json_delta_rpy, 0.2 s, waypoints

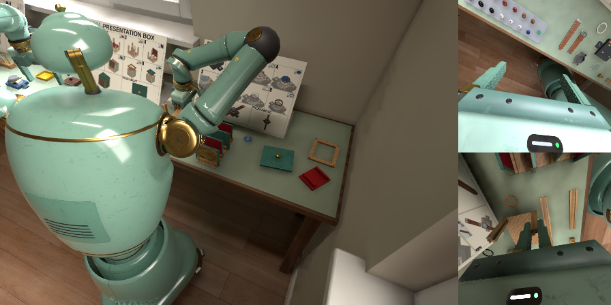R 400 -169 106, 0 0 -100, -97 25 0, 14. L 377 348 209, 0 0 -100, 0 -100 0, 110. Base. Camera -318 -431 749, 65 9 -76, 16 -99 2

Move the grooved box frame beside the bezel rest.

{"right": {"position": {"x": 0.5, "y": 0.0, "z": -11.5}, "rotation": {"roll": 0.1, "pitch": -0.1, "yaw": 0.1}, "grip": 0.00}, "left": {"position": {"x": 0.0, "y": -0.1, "z": 0.0}}}
